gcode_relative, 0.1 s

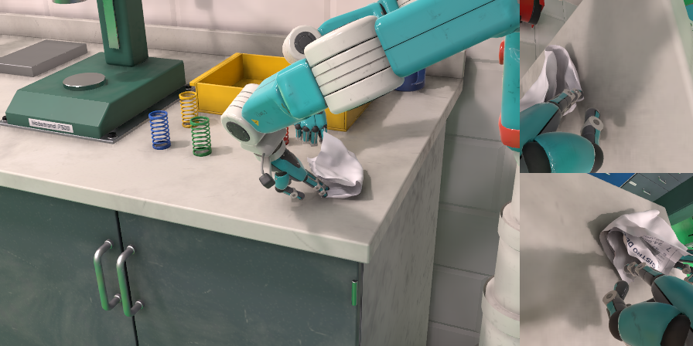R 358 -26 865, 10 -16 -98, -52 83 -19, 0, tips 21 55 58, 17 92 67, 3 27 42, -7 24 39, -14 25 36. L 349 143 854, 35 -5 -94, 67 71 21, 35, tips 21 -55 59, 15 -95 63, 2 -104 64, -6 -25 39, -14 -25 36. Camera 6 912 1324, 39 -80 -45, -91 -42 -4

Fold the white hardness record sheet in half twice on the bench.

T1 G91 G1 X-0.9 Y-0.2 Z-2.9
T2 G91 G1 X0.1 Y0.7 Z0.4 A0.0 B0.0 C0.0 S19.8
T2 M100 (index) 0.9 1.8 0.6
